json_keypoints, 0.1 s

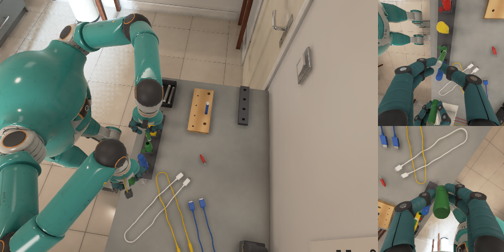R 436 -262 190, 0 0 -100, -84 -54 0, 16, tips 0 -17 145, 12 15 145, -12 16 145. L 452 -90 220, -17 2 -98, 98 0 -17, 7, tips 0 6 142, 12 -15 145, -12 -21 146. Base. Camera 639 -433 948, -6 46 -89, 99 15 2
{"right": {"points": [436.2, -261.4, 310.1, 451.2, -251.9, 190.1, 421.2, -271.2, 190.1], "thumb": [0.0, -17.3, 144.9], "index": [11.5, 14.9, 145.3], "middle": [-11.5, 16.0, 145.1]}, "left": {"points": [472.5, -93.2, 338.2, 465.2, -90.2, 217.7, 438.3, -90.4, 222.4], "thumb": [0.0, 6.0, 142.4], "index": [11.5, -15.3, 144.8], "middle": [-11.5, -21.5, 146.2]}, "base": [0.0, 0.0, 0.000]}

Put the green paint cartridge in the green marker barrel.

{"right": {"points": [436.2, -261.1, 310.2, 444.9, -255.8, 190.2, 427.5, -267.0, 190.2], "thumb": [0.0, -0.4, 137.9], "index": [11.5, 5.3, 141.6], "middle": [-11.5, -0.5, 137.9]}, "left": {"points": [462.2, -98.1, 328.2, 451.2, -95.7, 208.3, 431.5, -95.7, 211.8], "thumb": [0.0, -2.0, 138.2], "index": [11.5, -3.7, 140.3], "middle": [-11.5, -20.7, 146.2]}, "base": [0.0, 0.1, 0.000]}
